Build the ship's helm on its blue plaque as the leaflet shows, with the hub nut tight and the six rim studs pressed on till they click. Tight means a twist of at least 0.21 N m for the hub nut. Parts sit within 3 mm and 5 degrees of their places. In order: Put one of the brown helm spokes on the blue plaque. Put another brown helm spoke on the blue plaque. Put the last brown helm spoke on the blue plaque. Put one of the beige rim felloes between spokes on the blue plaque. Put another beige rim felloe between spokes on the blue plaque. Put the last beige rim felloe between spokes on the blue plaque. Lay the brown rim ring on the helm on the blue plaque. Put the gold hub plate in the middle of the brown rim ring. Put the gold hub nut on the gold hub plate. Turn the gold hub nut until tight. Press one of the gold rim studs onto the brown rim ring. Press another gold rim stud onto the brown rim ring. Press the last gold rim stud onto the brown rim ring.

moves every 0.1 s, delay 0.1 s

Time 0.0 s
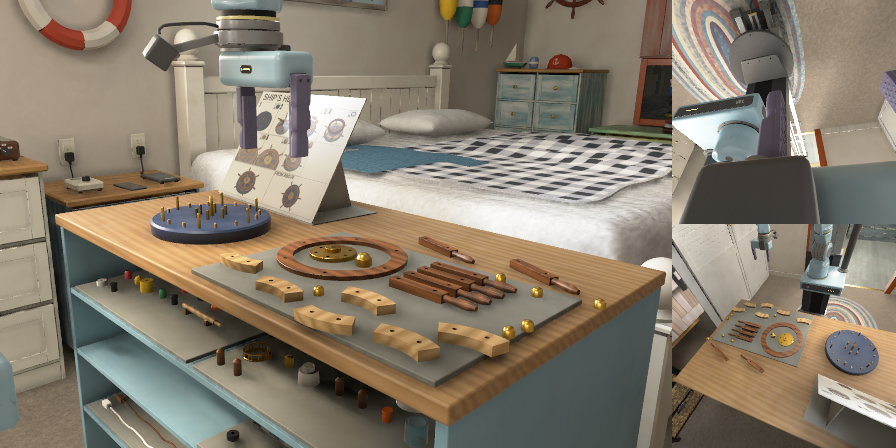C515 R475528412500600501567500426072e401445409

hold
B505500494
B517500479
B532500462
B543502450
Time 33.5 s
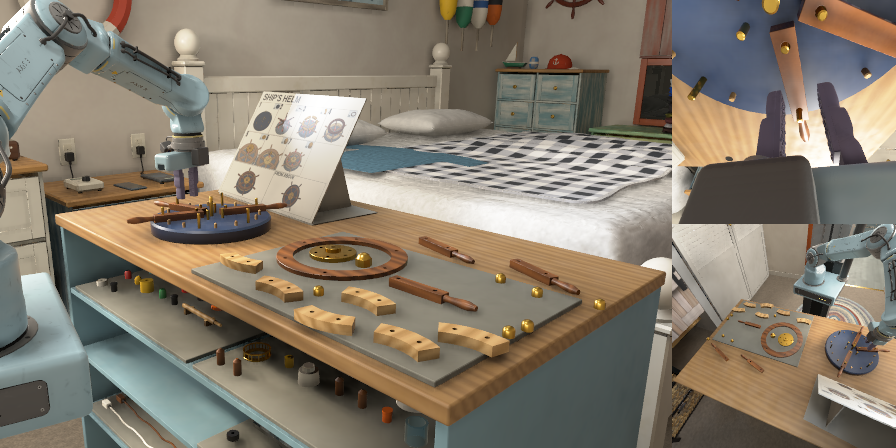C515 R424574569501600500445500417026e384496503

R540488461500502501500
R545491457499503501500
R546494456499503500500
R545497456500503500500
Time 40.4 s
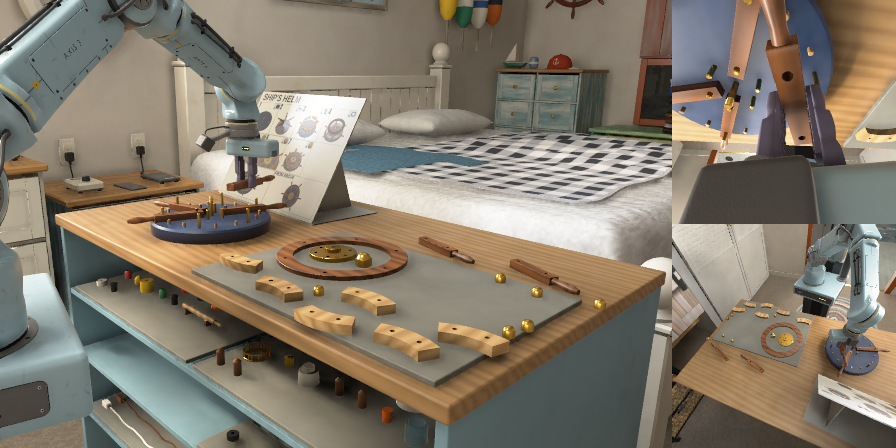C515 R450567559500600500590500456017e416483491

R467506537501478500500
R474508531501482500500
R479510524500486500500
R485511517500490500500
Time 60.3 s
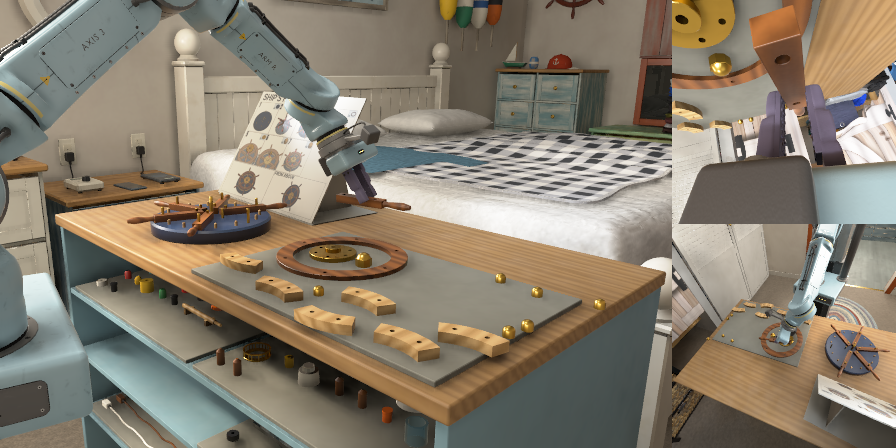C515 R510564515547586481558485580017e434478478

R444500528498498502500
R444500528e467498513
R445500529499498501500
R444501529498498501500
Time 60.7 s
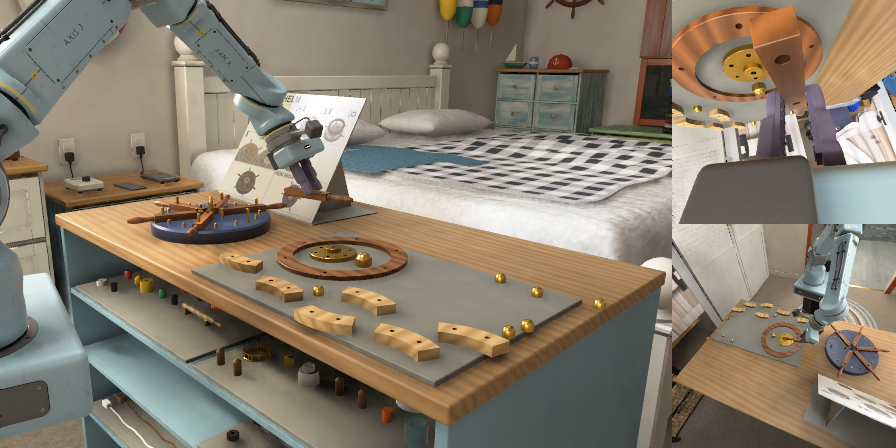C515 R485564528546587481556488582017e420476484

R449504526498499501500
R453506524499498501500
R460508521499498501500
R469510515499499501500
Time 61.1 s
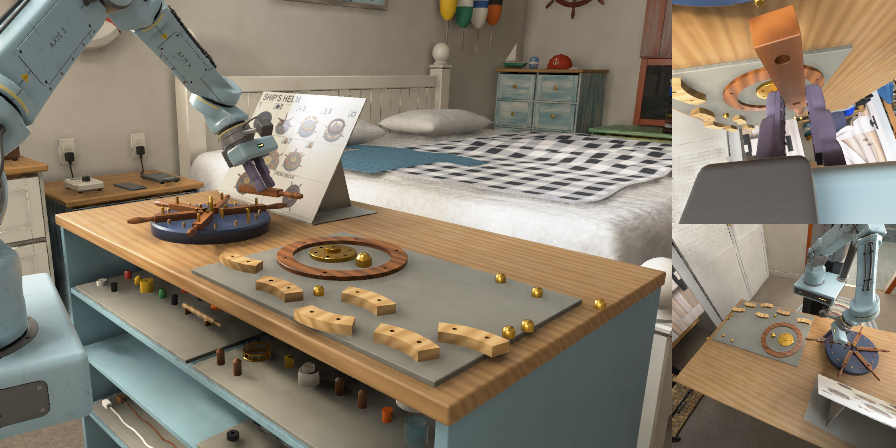C515 R462566540546587480554491584017e408478489

R479511511
R488510506
R494507503
R498503501
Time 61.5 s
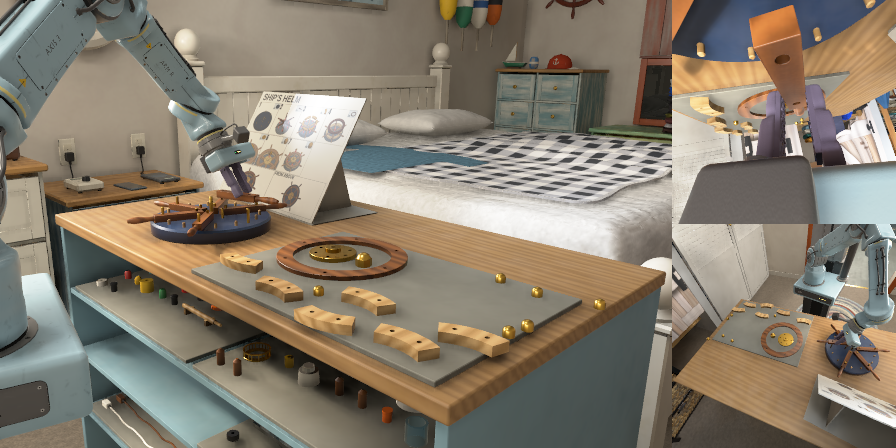C515 R453569545545587480553492584017e403481493

hold
hold
R500504501
R500508501499500500500
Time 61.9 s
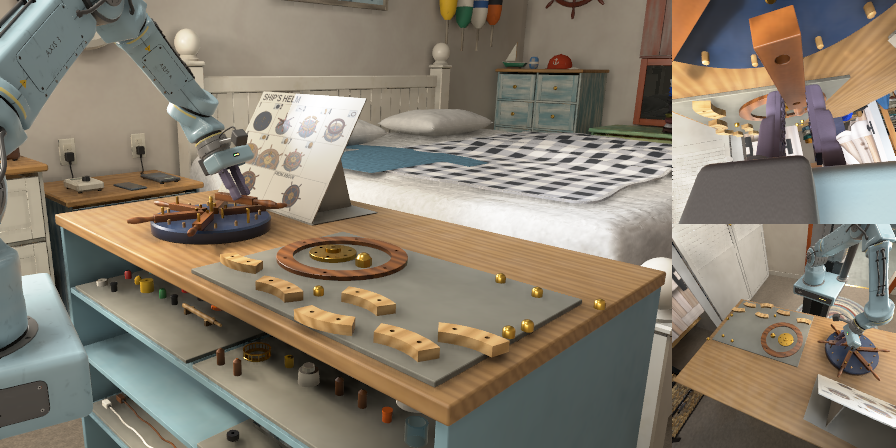C515 R452571546545587480553492584017e403482493

R500508501
R500506500
R500506500
R500509500
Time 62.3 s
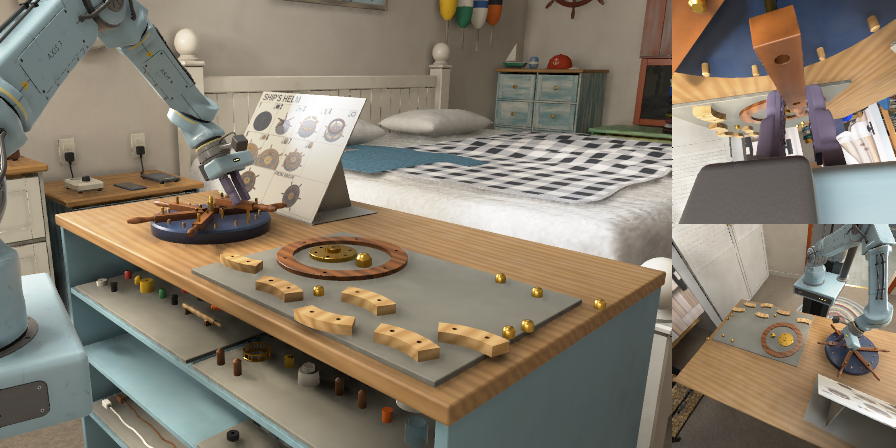C515 R452573546545587479553492584017e403484495

R500513500
R501511500
R500510500
R500510500
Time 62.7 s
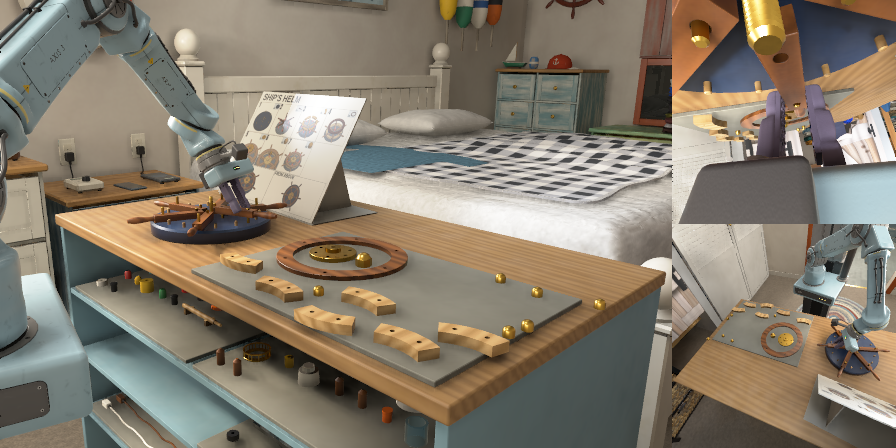C515 R452578546545587479553492584017e404486496

R500508500
R500505500
R500503500
hold
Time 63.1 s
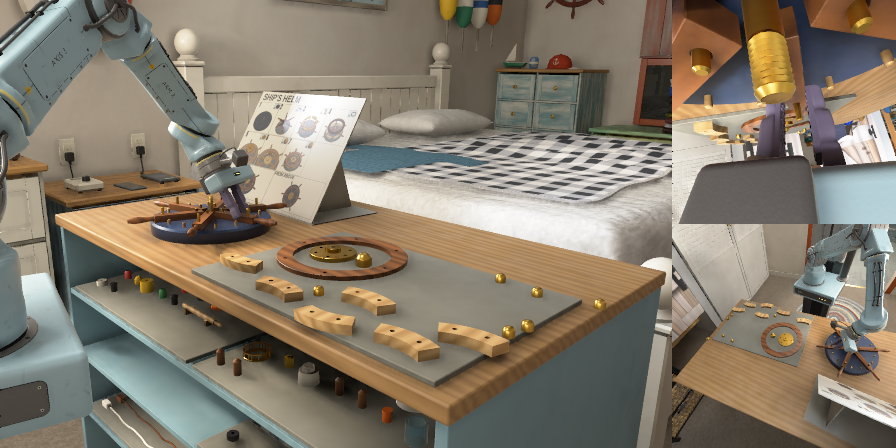C515 R452581546545587479554492584017e404487497

hold
R500502500499499500519
hold
hold
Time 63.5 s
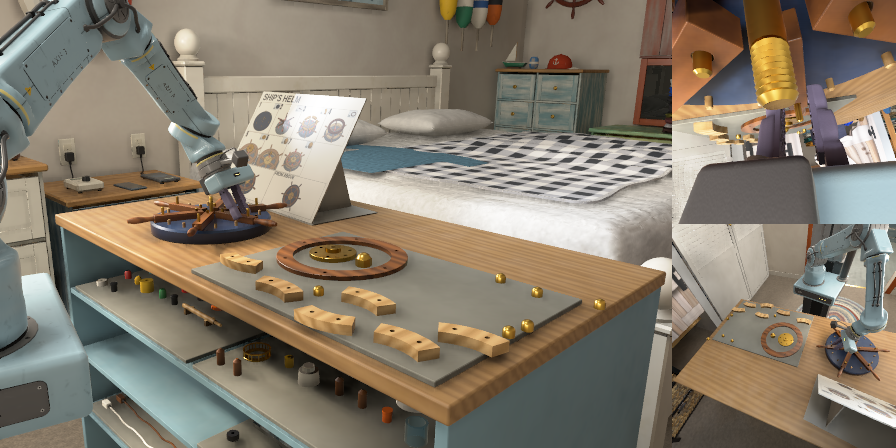C515 R452581546544587479553493584022e404487497

hold
hold
R500499499
R500496498
R500491498
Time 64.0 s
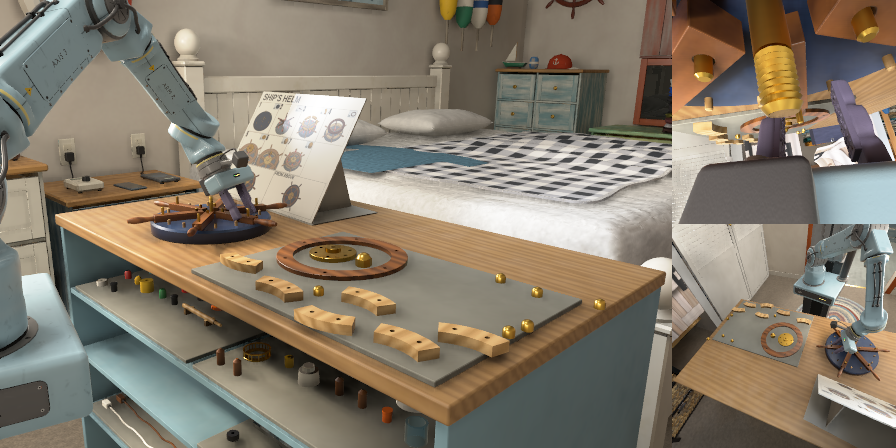C515 R452581546545587479553493585036e404488497

R500486498
R501485492502501502500
R502488483503502504500
R504491470504502506500
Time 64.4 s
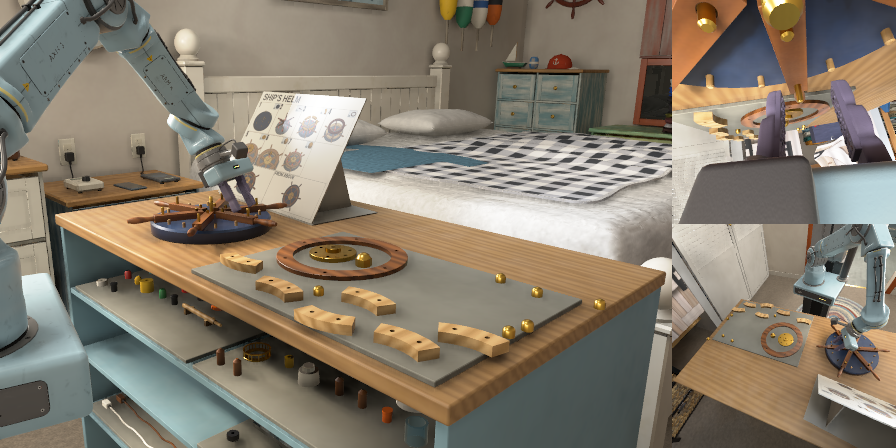C515 R452576544544588480553493584036e404483494

R504494460505503509500
R505496448506504512500
R506499442507504513500e522468460
R506501440508504514500
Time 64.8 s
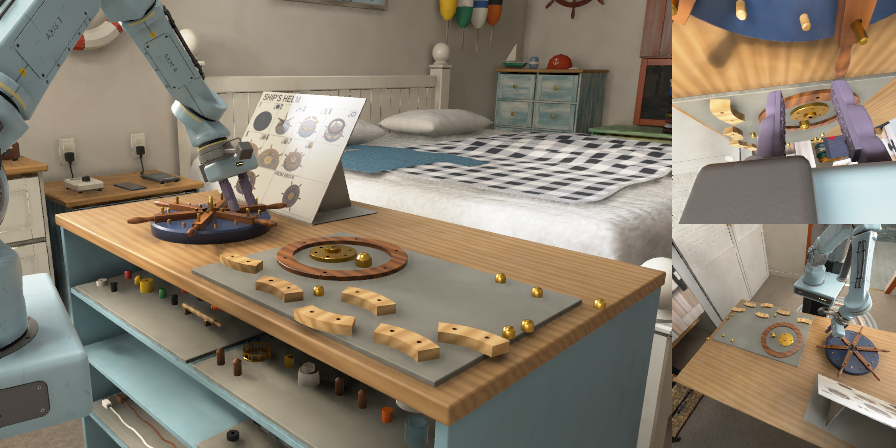C515 R453573527532594485558493581036e411470482

R505502440507505514500
R506504443506505513500
R505507450506504512500
R504509461504503510500
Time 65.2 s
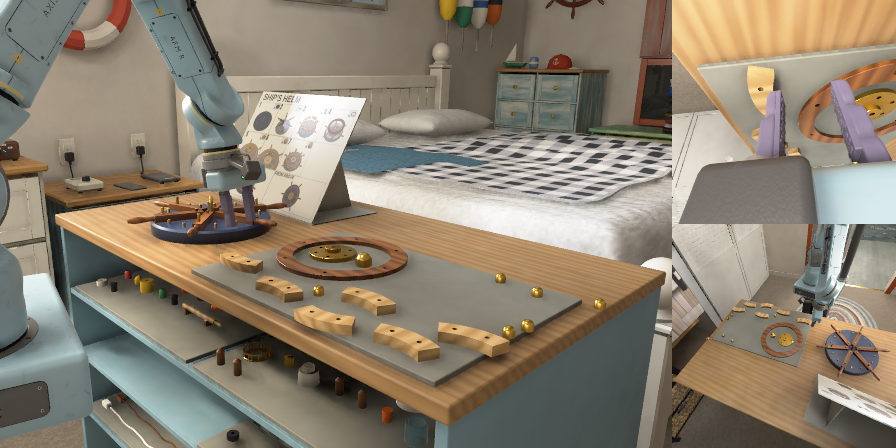C515 R455574501512599495564496577036e422460463

R503510469503503507500
R501511481502502505500
R501509490
R501506496
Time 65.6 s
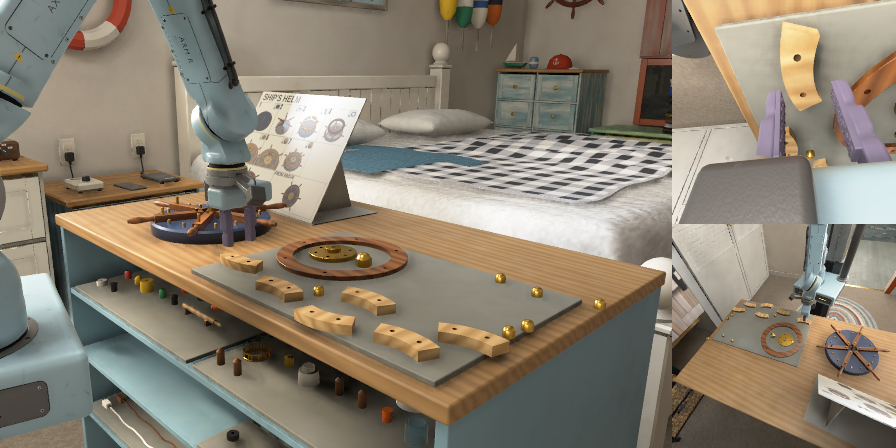C515 R456579487501600500567499574036e431458453

hold
hold
hold
R499505501
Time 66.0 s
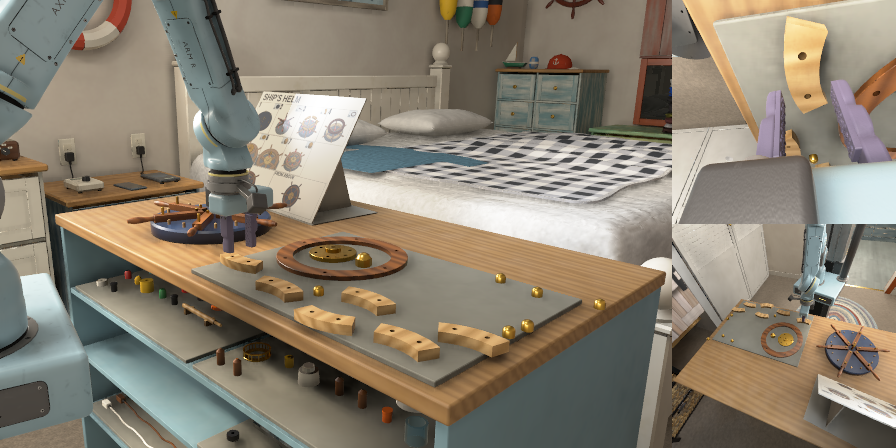C515 R457580486500600500567500574036e433459453

R499511501501501501500
R500514501
R500513500500500500500
R500510500
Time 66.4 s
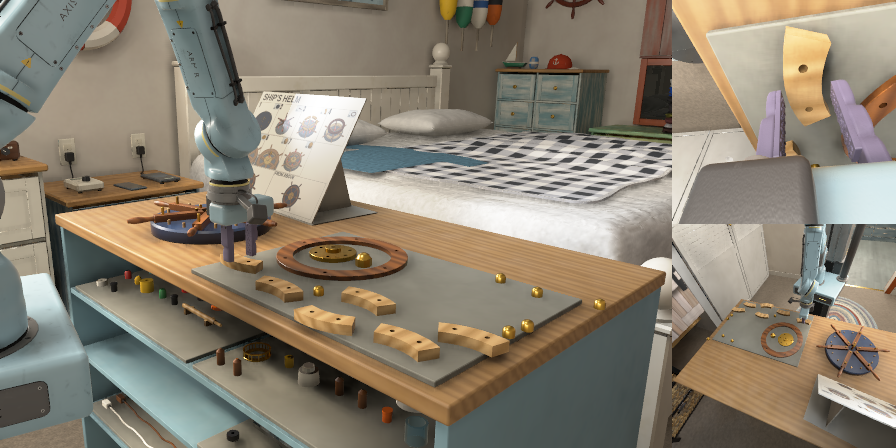C515 R457585487499600501568500574036e435461455

R500507500
R500504500
hold
hold
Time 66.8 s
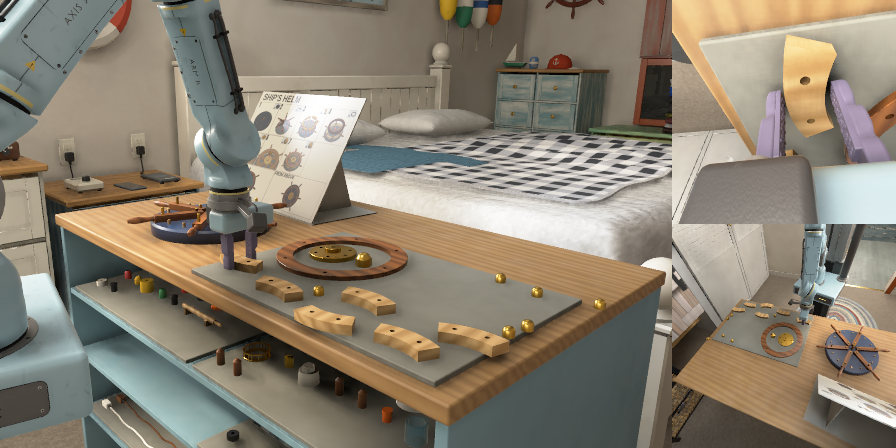C515 R456587487500600500568500574036e436463458

hold
R500500500500500500464
hold
hold
hold
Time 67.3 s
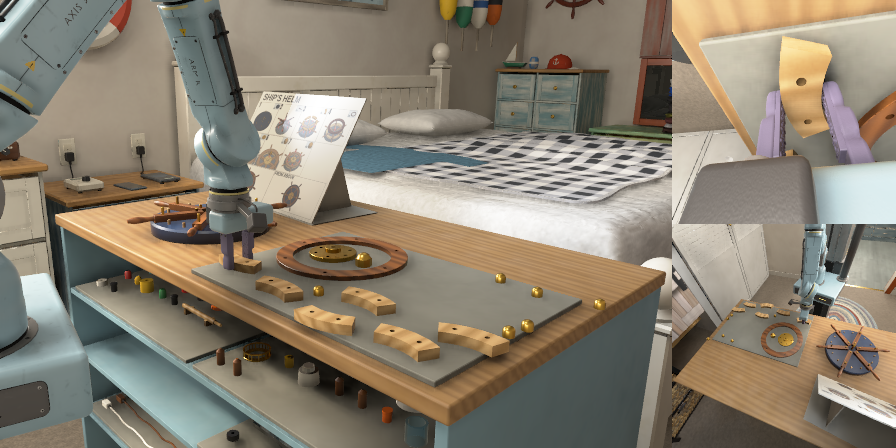C515 R456587487500600500568500574029e436463458

hold
hold
R500496500
R500488501
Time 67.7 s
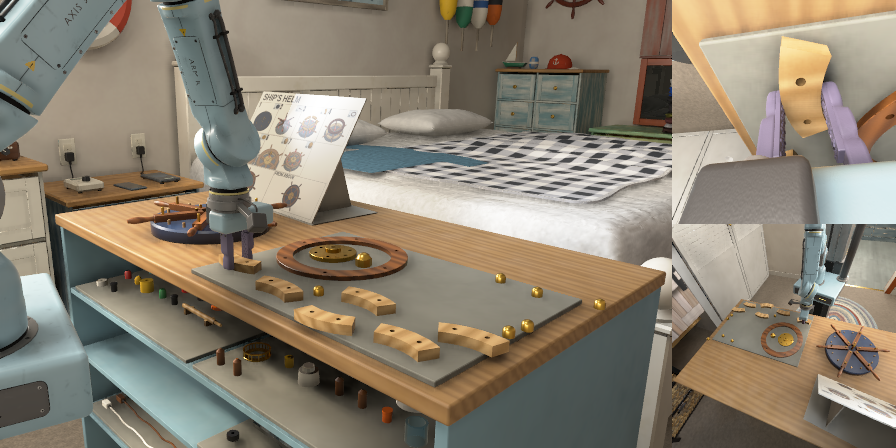C515 R456587487500600500568500574028e436463458

R497481505
R491477511500499500500
R483477522500498500500
R475477532500497500500
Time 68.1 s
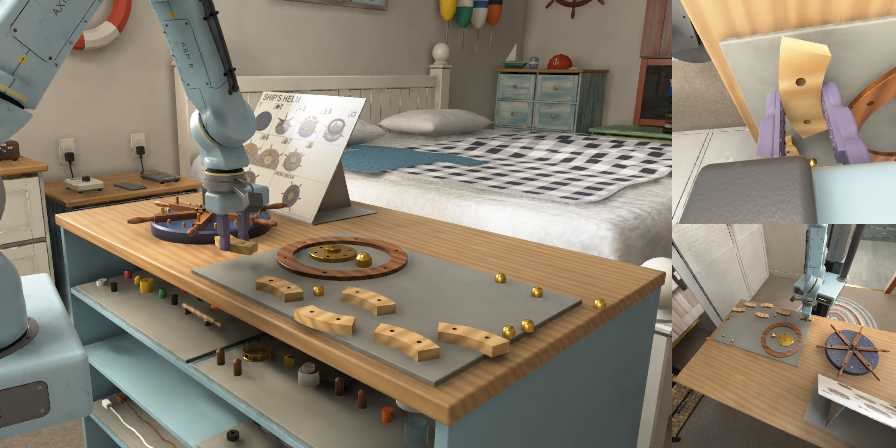C515 R454579490500600500567500574028e432459455

R468480541500496500500
R464485546500495500500e474500519
R463489548499495500500
R462493549500496500500
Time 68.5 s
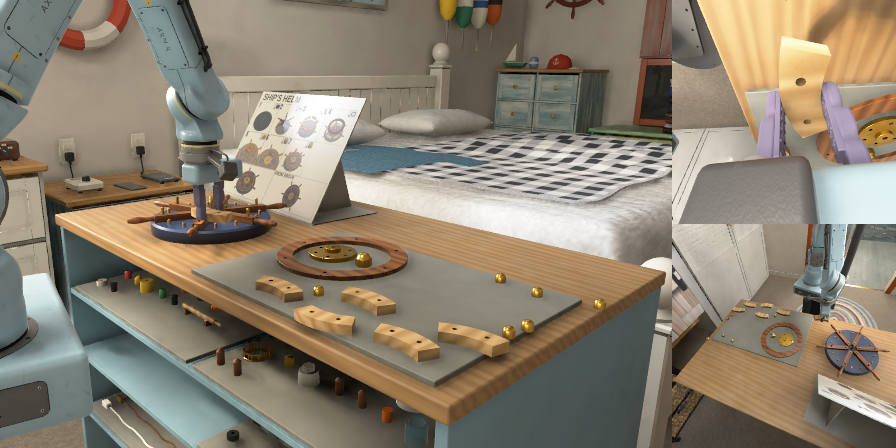C515 R440571509500600500562500579028e422457459

R464497546500496500500
R467500542500496500500
R472503536500496500500
R478506528
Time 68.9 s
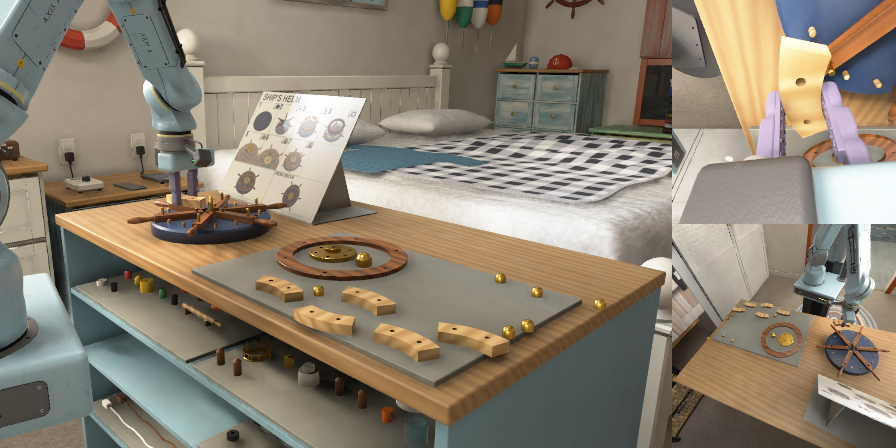C515 R425570528500600500557500582028e414462470

R485508519501498500500
R492509511
R497507505
hold
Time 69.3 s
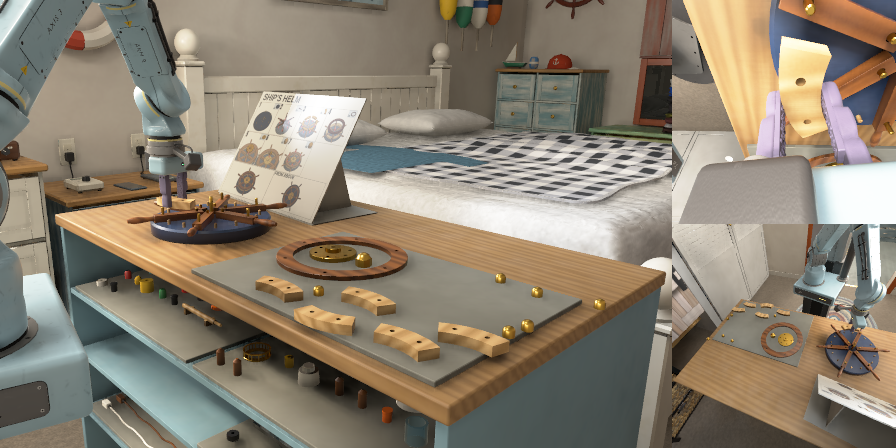C515 R419573535500600500555500584028e411466477

hold
hold
R500506500
R500511500
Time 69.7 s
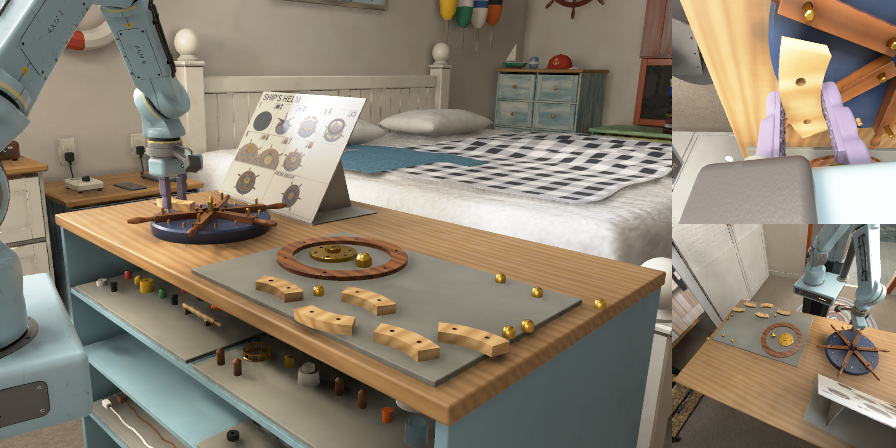C515 R419574536500600500555500584028e411467478

R500513500
R500511499
R500509499
R500507500
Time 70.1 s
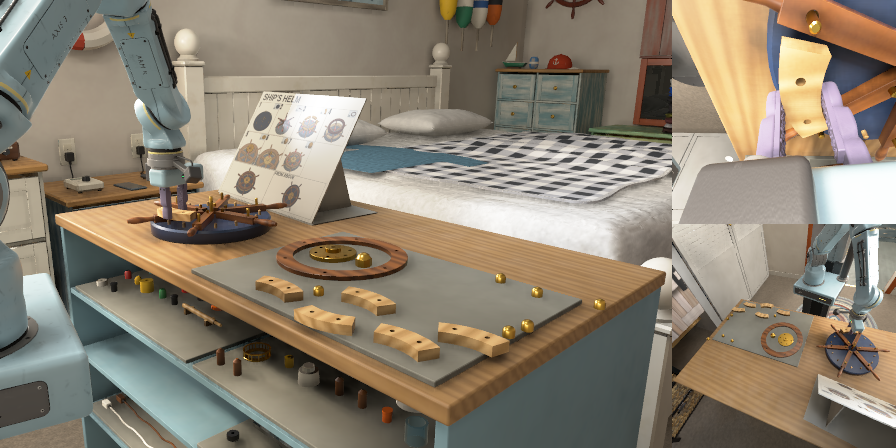C515 R419579536500600500555500584028e412469480

R500506500
R500506500
R500506500
R500505500
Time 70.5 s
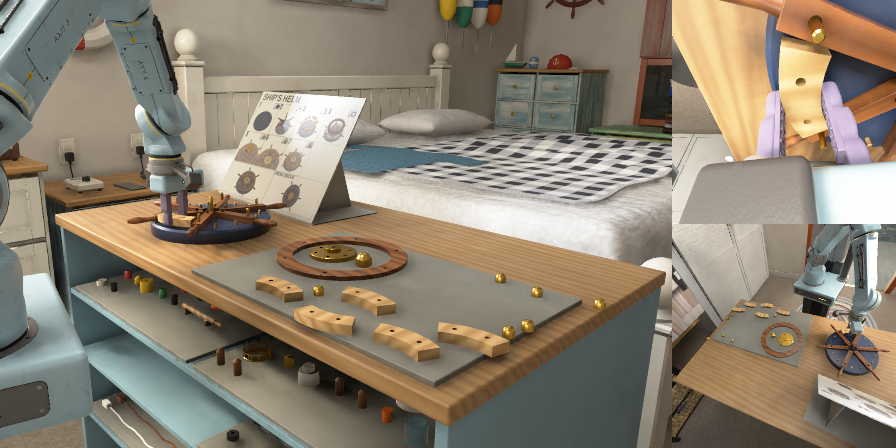C515 R419581536500600500555500584028e413471481

R500503500
hold
hold
R500501500500500500514
R500501500500500500508
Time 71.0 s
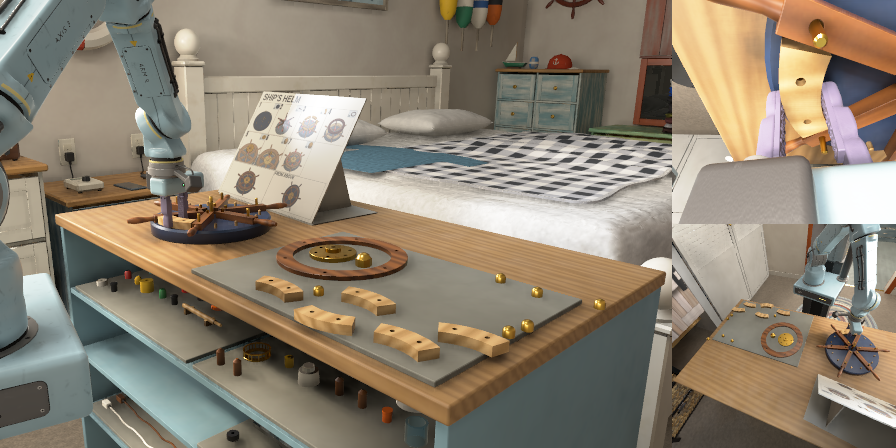C515 R419583536500600500555500584028e413471482

hold
hold
R500499500
R499499499
R499494498
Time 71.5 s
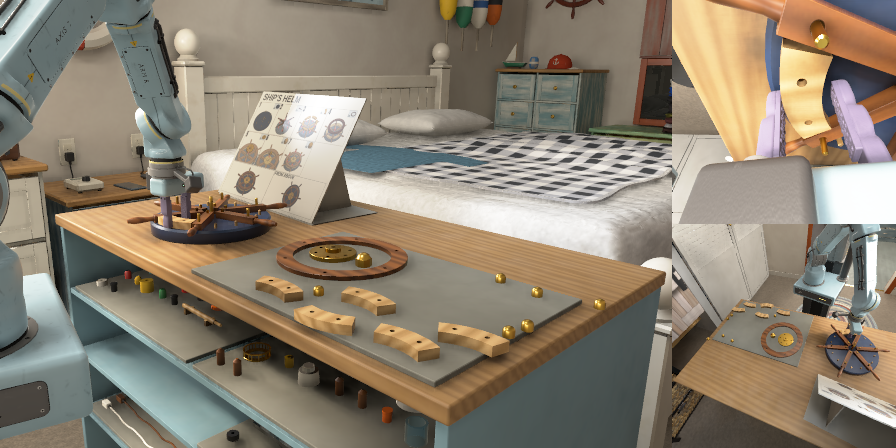C515 R419583536500600500555500584036e413471482

R500488499
R502484498
R504483495
R510484487500501500500
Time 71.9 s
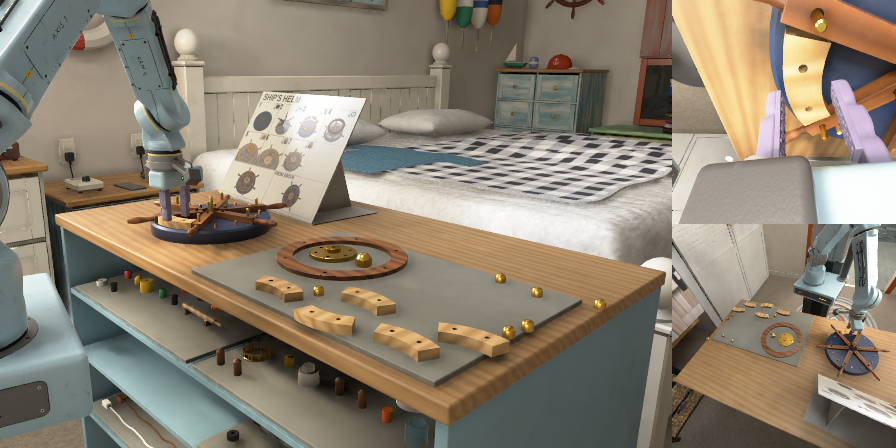C515 R419579535500600501555500584036e412469479

R517487477500502500500
R525490468500503500500
R531491459499504500500
R536494453499505500500
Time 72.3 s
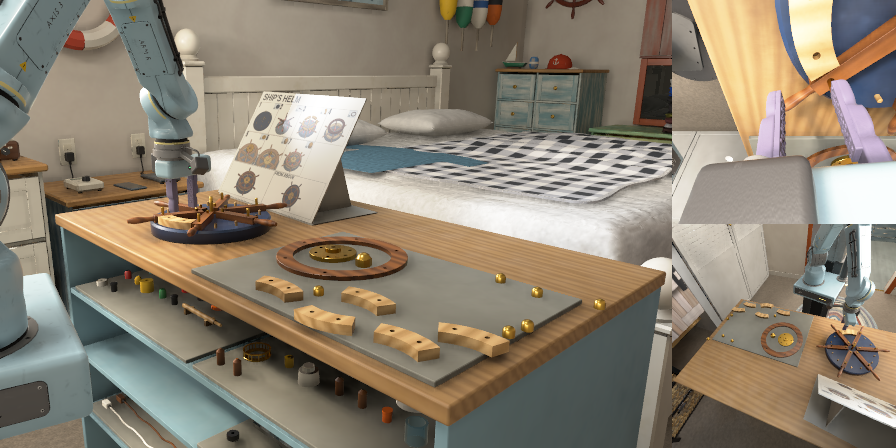C515 R425573528500600501557499582036e415463471

R537497451500505501500e514486472
R537499451500504500500
R537500450500504500500
R538500450500505500500
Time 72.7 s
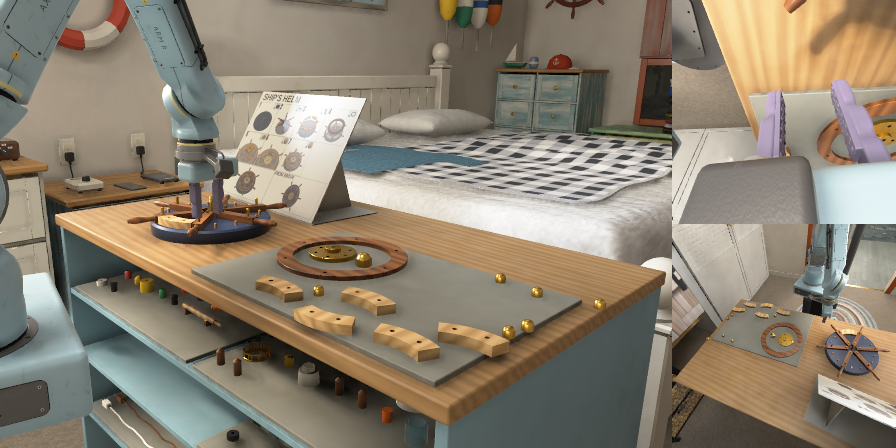C515 R442571504500600500563500578036e421456458

R538501450499505500500
R537502450499504500500
R537504451500504500500
R535507453500505500500
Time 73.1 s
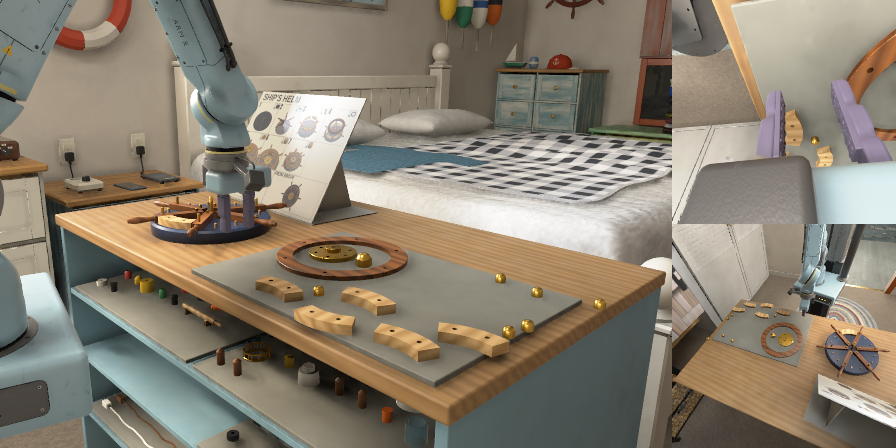C515 R458571482500600500568500573036e429454446

R531509458500504500500
R526511465500503500500
R520512473500503500500
R514512482
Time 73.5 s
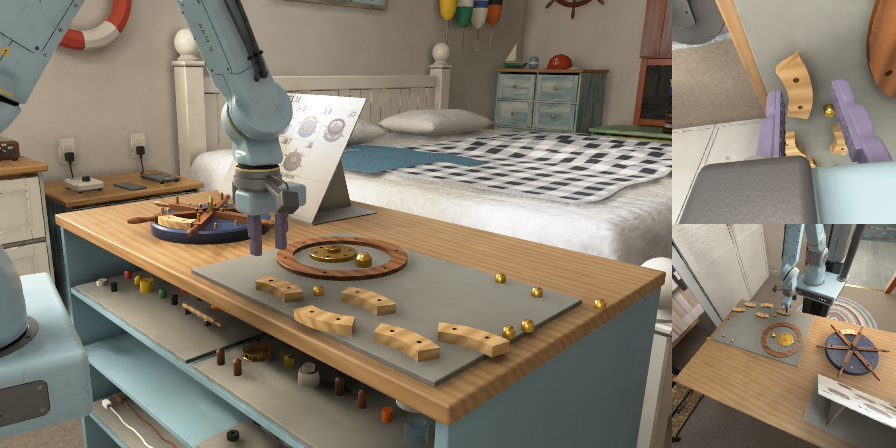C515 R471575463500600500572500569036e438455437

R508511490
R503508496
hold
hold
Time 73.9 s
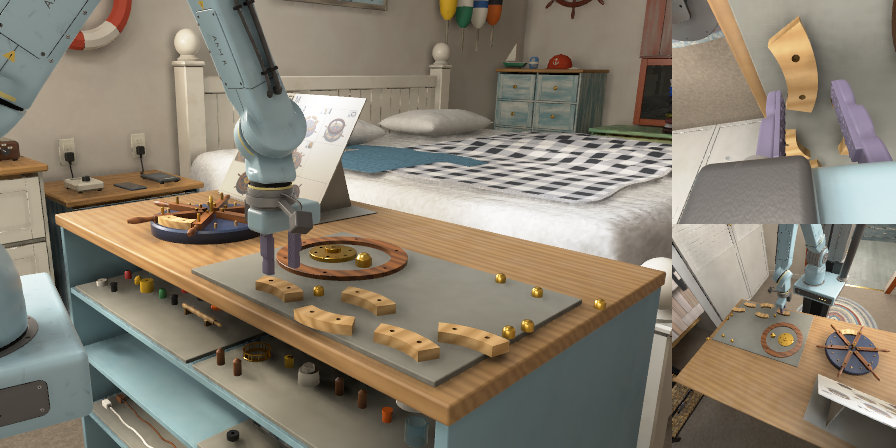C515 R476580458500600500573500568036e443458435

R500500500
hold
R500503500499501500500
R500508500
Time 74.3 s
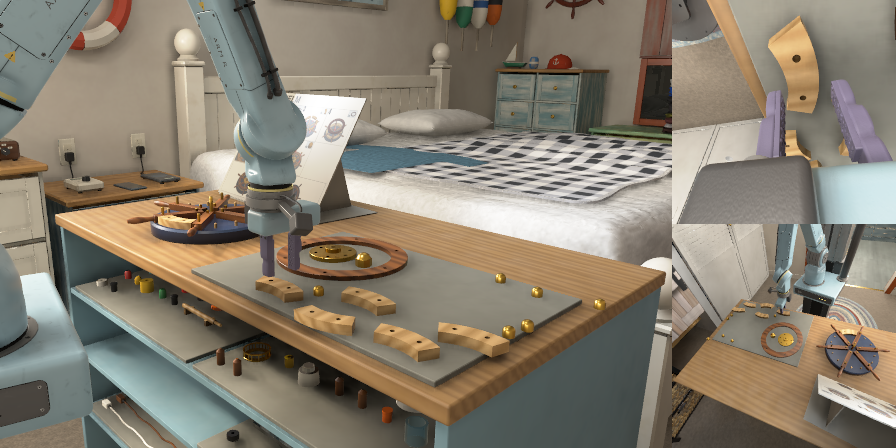C515 R476580458500600500574500568036e443458436

R500512500
R500514500
R500513500
R500510500
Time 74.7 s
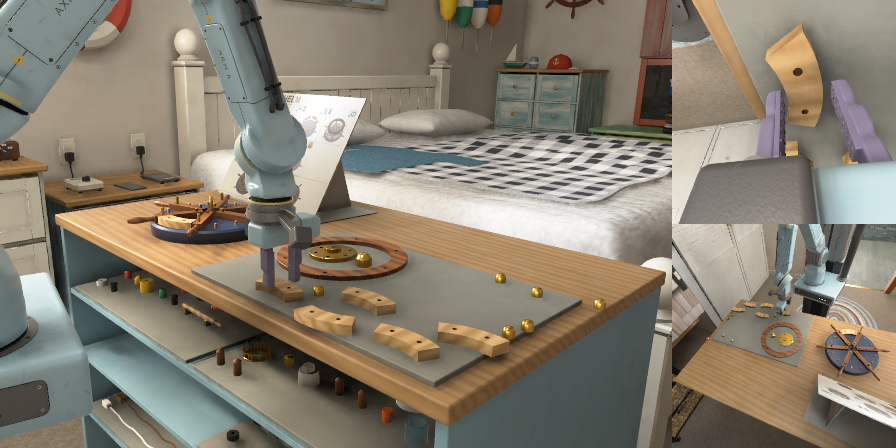C515 R476585458500600500574501567036e446461438

R500505500
R500502500
hold
hold
hold
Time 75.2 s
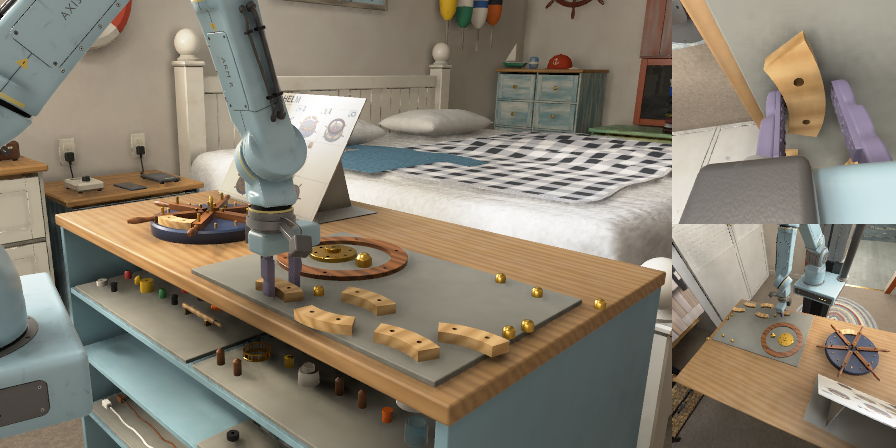C515 R476587458500600499574501567036e448463439

R500500500500500499464
hold
hold
hold
hold
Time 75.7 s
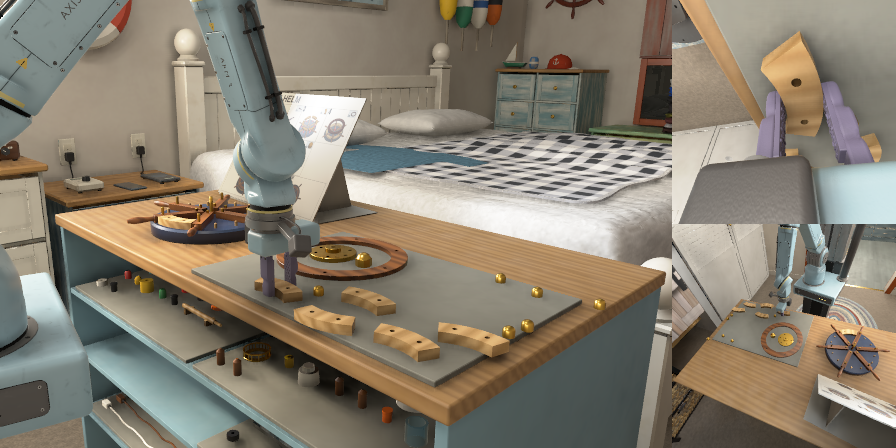C515 R476587458501600499574500567029e448463440

hold
R500495501
R500487501
R498481507500499500500
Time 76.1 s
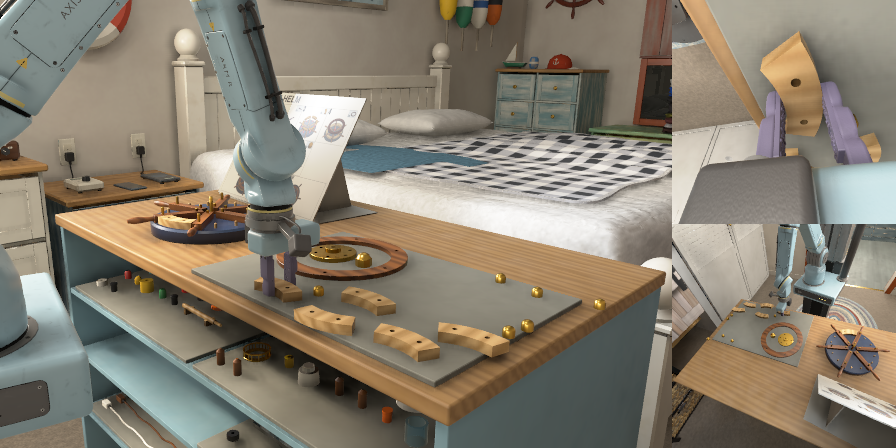C515 R476587458501600499574500567028e447462439

R496478517e481489503
R493478531500498501500
R489479544500497501500
R486481553500497500500
